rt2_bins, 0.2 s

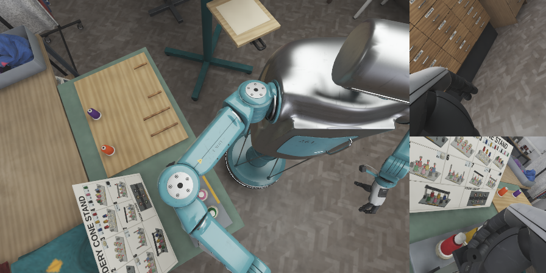R 449 -356 189, 0 0 -100, -46 -89 0, 20, tips 15 29 124, 22 63 126, 4 64 126. L 295 325 -14, 0 0 -100, -100 0 0, 96, tips 15 12 123, 21 -106 124, 4 -106 125. Base. Camera 314 -357 928, -31 -3 -95, -2 100 -3

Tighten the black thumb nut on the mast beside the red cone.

0 128 127 128 128 128 135 239 128 119 130 129 134 130 128 131 128 128 128 128 128 128 128 0 128 128 128 128 128 128 128 128 128 128 128 128
